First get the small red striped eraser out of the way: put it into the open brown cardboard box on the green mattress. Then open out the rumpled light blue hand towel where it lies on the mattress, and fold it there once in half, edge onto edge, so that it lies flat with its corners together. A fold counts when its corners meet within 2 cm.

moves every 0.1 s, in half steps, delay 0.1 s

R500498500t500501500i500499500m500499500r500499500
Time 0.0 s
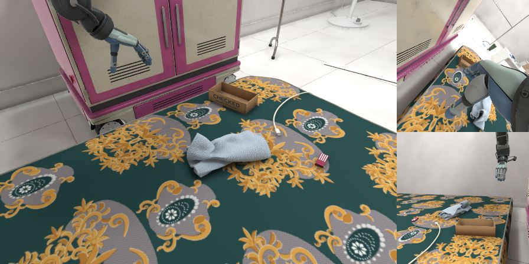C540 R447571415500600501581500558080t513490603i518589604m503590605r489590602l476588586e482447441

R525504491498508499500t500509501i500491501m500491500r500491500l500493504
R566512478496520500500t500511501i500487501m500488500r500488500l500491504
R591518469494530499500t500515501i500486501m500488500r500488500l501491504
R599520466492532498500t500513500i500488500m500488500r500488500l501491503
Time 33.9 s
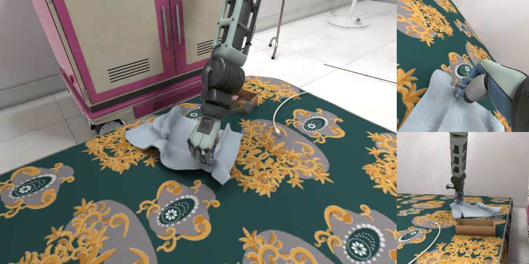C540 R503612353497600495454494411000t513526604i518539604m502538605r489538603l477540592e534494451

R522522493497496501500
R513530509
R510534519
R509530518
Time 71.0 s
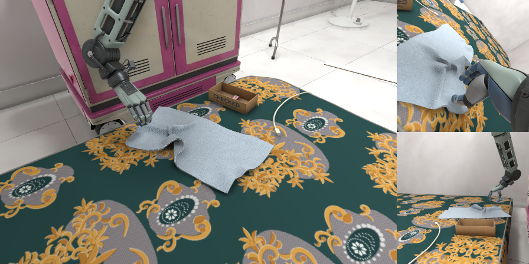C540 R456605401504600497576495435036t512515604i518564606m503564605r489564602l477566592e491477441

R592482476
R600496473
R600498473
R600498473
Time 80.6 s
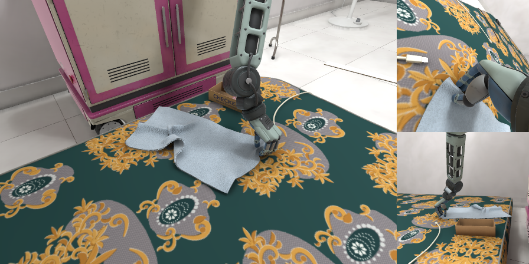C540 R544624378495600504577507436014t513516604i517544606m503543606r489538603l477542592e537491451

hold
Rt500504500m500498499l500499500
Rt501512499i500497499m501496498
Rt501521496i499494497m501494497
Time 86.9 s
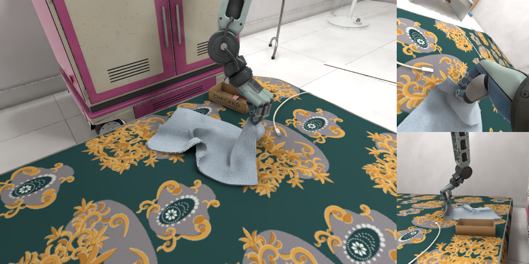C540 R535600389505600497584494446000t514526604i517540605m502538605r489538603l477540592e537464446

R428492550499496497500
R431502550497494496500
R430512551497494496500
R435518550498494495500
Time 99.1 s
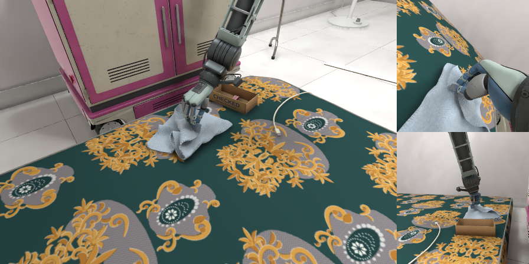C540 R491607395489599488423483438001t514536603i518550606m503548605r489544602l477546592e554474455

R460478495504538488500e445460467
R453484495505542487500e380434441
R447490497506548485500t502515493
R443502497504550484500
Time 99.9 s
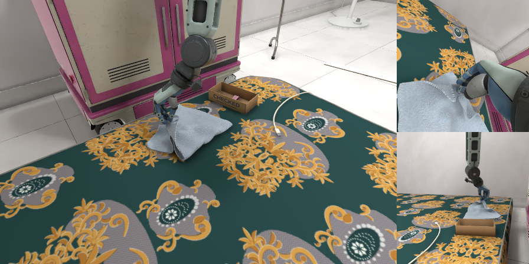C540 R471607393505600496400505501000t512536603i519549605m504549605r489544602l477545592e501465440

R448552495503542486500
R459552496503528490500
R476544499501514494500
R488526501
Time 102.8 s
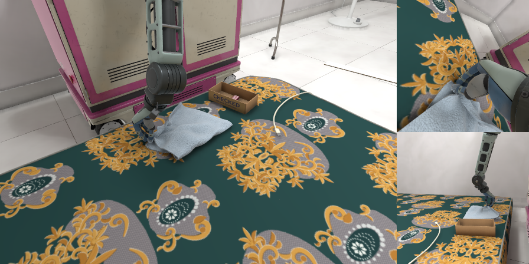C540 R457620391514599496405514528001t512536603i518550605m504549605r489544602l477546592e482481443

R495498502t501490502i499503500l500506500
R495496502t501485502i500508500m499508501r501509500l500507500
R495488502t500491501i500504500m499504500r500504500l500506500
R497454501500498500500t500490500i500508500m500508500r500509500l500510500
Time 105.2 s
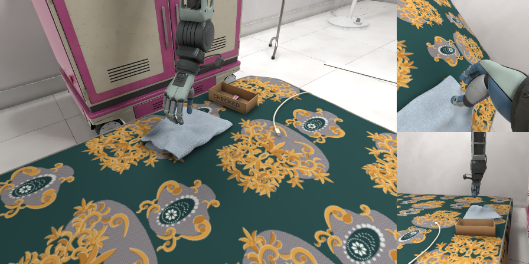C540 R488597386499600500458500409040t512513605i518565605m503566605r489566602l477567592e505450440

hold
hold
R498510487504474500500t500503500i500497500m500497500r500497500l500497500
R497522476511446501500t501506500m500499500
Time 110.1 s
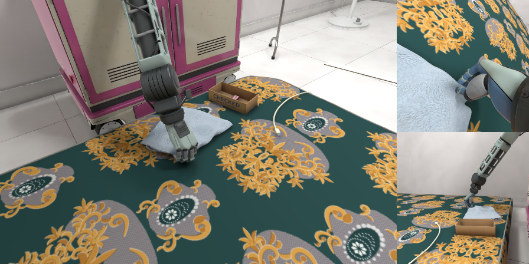C540 R487622374486598517562522425003t513534603i518548605m504550605r489546603l477547592e459494453

R524492481t501516493i499490496m500495498r500498499l500499500
R524496481
R514498487t501517493
hold
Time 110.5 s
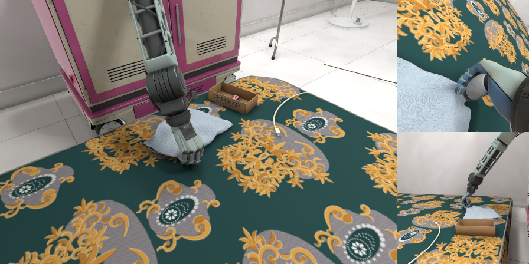C540 R491622370486598517562522425003t513534603i518548605m504550604r489546602l477546592e464496452

hold
Ri499489496
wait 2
R504498497t501511496i500492497m500497499r500501500l500502500
R505498494t500500499i500499499m500501500r500505500l500505500
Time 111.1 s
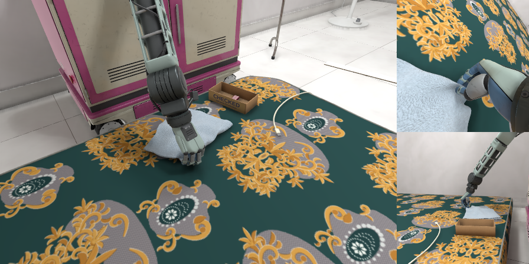C540 R491622370486598517562522425003t513534603i517549605m504550604r489546602l477546592e464496452

R507498490t500488501i500508500m500508501r501511500l500510500
R507498490t499486501i500510500m500509500r501511500l500508500
Rt499486501i500510500m500508500l500507500e525494491
R502498496t500494500i500504500m500503500r500504500l500506499e531484485
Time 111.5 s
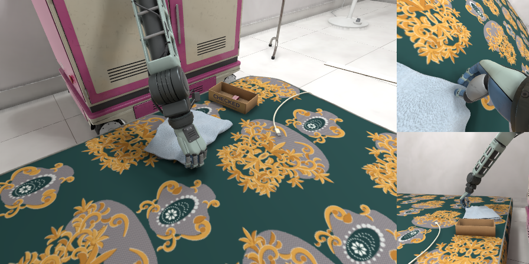C540 R493622368486598518562522425021t513523604i517556605m503557605r490556602l477555592e467497451

Rt500499500e528484485
Re524486488
Rl500501500e524486488
R502498501e526488489
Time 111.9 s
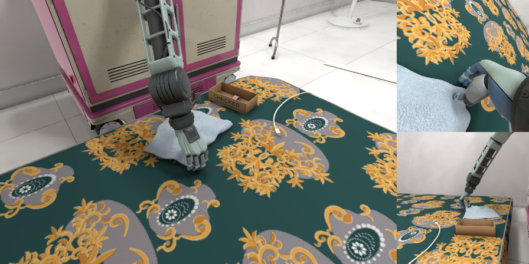C540 R493622368486598517562522425026t513520604i517559605m503559605r490559602l477560591e473493448

Re525490491
Re527492492
Re529492493
Re531494493
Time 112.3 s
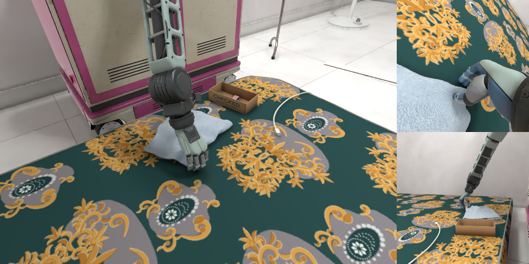C540 R493622368486598517562522425026t512520604i517559605m503559605r490559602l477560591e479491446

Re531494493
R500498500e532496494
Re535498494
Re537498494
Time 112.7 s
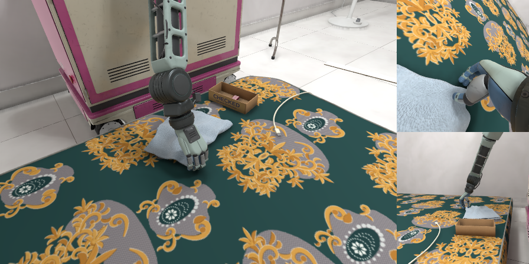C540 R493622368486597517562522425026t513520604i517559605m503559605r490559602l477560591e485490445

Re539500495
Re540502496
Re541506499
R502498501e545508501
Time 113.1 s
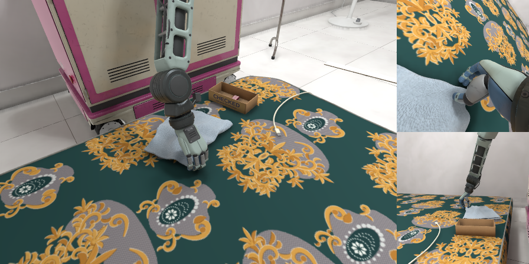C540 R493622368486597517562522425026t512520604i517559605m503559605r490559602l477560591e494491445

Re546512502
R502496501t500496500i500504500m500504500r500504500l500504500e546510504
R501468498e535474494
R499434497r500504500e524430481
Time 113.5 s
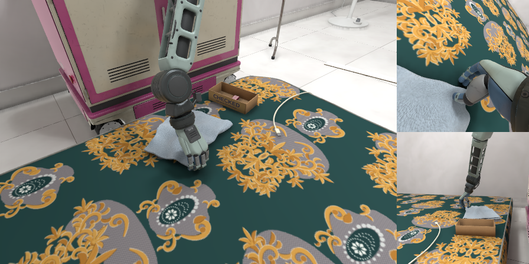C540 R493621368486597518562523425029t512519604i517560605m503560605r490560602l477562592e503490444

R483422498498502499500
R466430500496502498500
R437452503495504497500
R414476505492506494500
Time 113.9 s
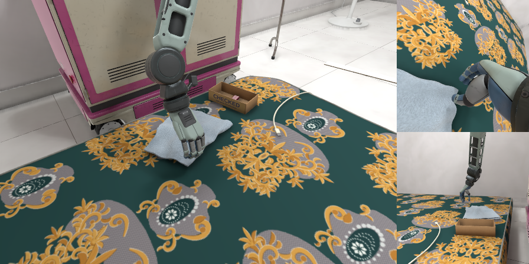C540 R488606367487598515561520423033t512517604i517563605m503563605r490563602l477564591e499474441

R401488507492506494500
R402492505492504494500
R401494507490506493500e435510509
R399496508490506493500e437516512
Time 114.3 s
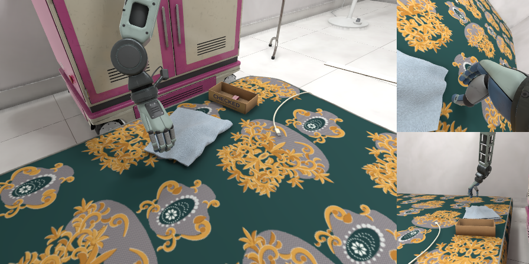C540 R468604368492599510559512420033t512517604i517563605m503563605r490563602l477564591e483474442

R402504510492506494500
R400512513493506496500
R404518515493504496500
R403524517493504496500
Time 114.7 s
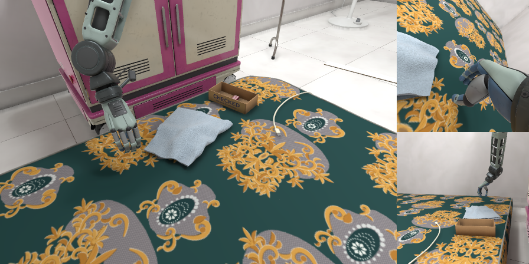C540 R447605370497600504555505417033t512517604i517563605m503563605r490563602l477564591e468480446

R408526517493502496500
R413526515495502497500
R443518510497502496500
R479506505
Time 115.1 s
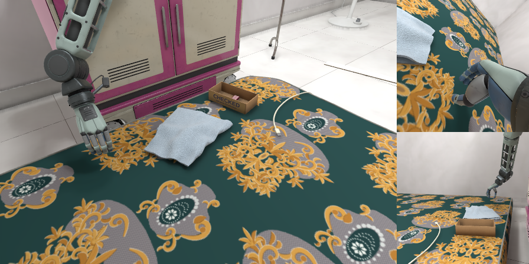C540 R428611373500600501554501416033t512517604i517563605m503563605r490563602l477564591e456492453

hold
hold
R505456516499502502500t500496500i500504500m500504500r500503500l500504500
R514414534499504502500t500488500i500512500m500512500r500512500l500512500e517358459
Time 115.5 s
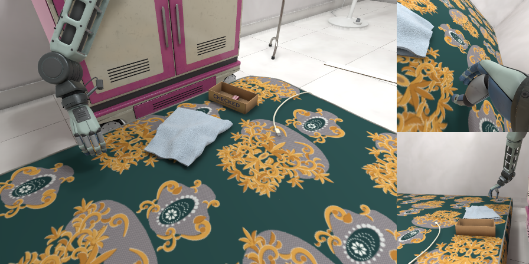C540 R427611374500600501554500416033t512516604i517563605m503563605r490563602l477564592e456486451

R522396541t500482500i500517500m500517500r500516500l500516498
R520400544501502498500m500514500r500514500
R519396542501504498500l500506498
R518404539
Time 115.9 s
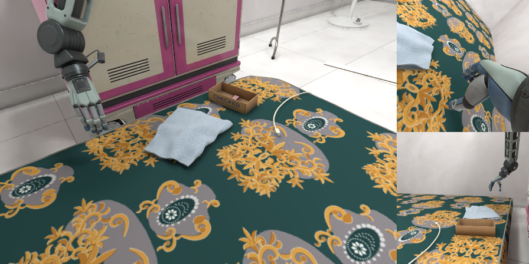C540 R430589382500600499551499414067t512500604i517579605m503579605r489579602l477580590e459455447

R513440527
R505476512
hold
hold
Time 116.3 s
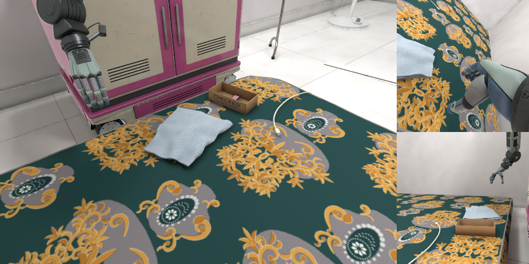C540 R433579387500600500551500414070t512498604i517580605m503581605r489581602l477581589e460445447

hold
hold
hold
hold
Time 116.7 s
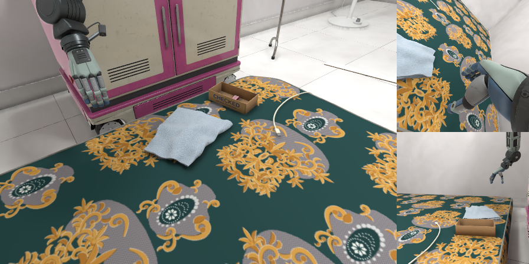C540 R433579387500600500551500414070t512498604i517580605m503581605r489581602l477581589e460445447

hold
hold
hold
hold
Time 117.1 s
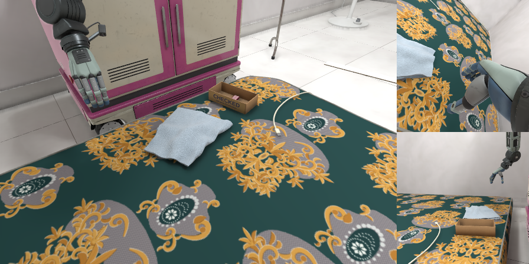C540 R433579387500600500551500414070t512498604i517580605m503581605r489581602l477581589e460445447

done
